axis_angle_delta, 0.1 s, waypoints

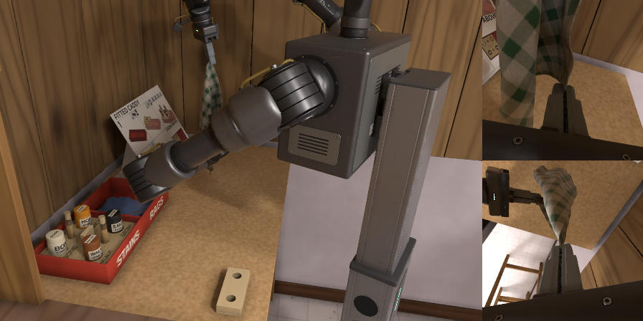R 569 -143 433, -13 -21 -97, 86 -52 0, 1. L 506 -118 165, 50 -82 -29, -86 -52 0, 2. Base. Camera -251 913 683, 50 -76 -42, -83 -56 3

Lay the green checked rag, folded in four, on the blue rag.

right position: 0.6 0.0 -0.3; rotation: 0.23 -0.22 -0.95 6.8; gripper: 0.1
left position: -0.9 4.7 2.5; rotation: 0.85 0.51 -0.15 7.3; gripper: 0.0
